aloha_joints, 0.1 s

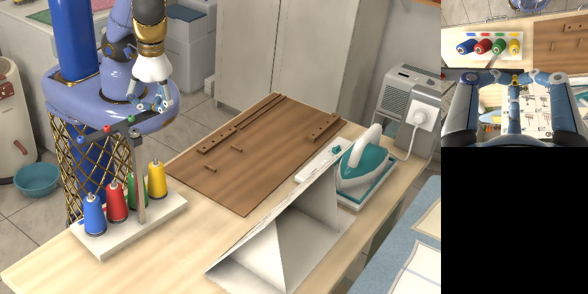R joints -9 21 -54 89 17 79 -98, 436 -233 301, 0 0 -100, 61 79 0, 10, tips 0 -13 132, 12 7 132, -10 6 132. Torso joints 593. Base. Camera 1142 -930 916, -47 65 -59, 79 61 4
[-0.158, 0.365, -0.935, 1.550, 0.298, 1.377, -1.717, 0.07, 0.000, -0.013, 0.132, 0.012, 0.007, 0.132, -0.010, 0.006, 0.132, 0.593, 0.000, 0.000, 0.000]

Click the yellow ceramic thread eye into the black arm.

[-0.158, 0.365, -0.935, 1.553, 0.298, 1.374, -1.717, 0.00, 0.000, -0.009, 0.129, 0.004, 0.003, 0.127, -0.003, 0.004, 0.128, 0.593, 0.000, 0.000, 0.000]
